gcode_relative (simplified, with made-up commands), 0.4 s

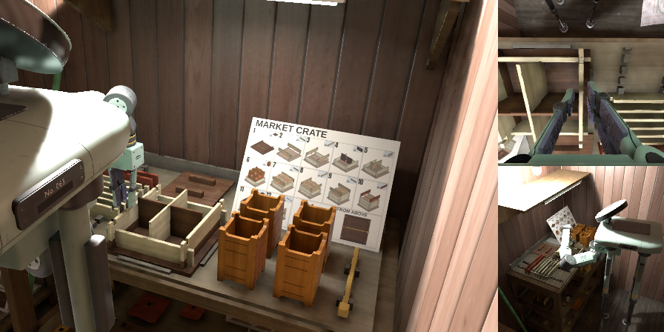R 493 -14 132, 0 0 -100, 15 99 0, 22. Base. Camera -379 -470 663, 90 15 -41, 19 -98 6

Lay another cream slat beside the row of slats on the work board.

G91 G1 X0.0 Y0.0 Z-4.6
